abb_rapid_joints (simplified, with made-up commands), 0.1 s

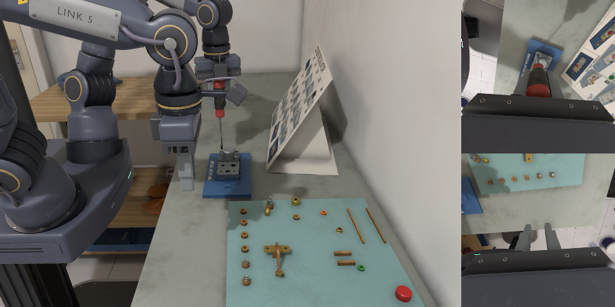R joints -6 9 -6 101 -20 71 6, 406 -276 1047, 0 0 -100, 1 -100 0, 24. L joints -26 23 -5 96 -18 69 133, 437 115 1035, 0 0 -100, 97 25 0, 29. Torso joints 505. Base. Camera 498 -761 1350, -4 88 -47, 100 2 -4
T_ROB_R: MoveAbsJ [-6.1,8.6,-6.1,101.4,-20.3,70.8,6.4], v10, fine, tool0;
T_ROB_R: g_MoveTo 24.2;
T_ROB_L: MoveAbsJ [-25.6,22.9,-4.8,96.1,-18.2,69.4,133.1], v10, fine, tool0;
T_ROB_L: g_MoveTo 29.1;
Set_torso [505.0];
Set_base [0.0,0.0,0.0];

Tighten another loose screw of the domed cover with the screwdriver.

T_ROB_R: MoveAbsJ [-6.1,8.7,-6.1,101.4,-20.3,70.9,6.4], v10, fine, tool0;
T_ROB_L: MoveAbsJ [-21.6,22.8,0.3,96.4,-20.2,69.7,105.1], v300, fine, tool0;
T_ROB_L: g_MoveTo 1.4;
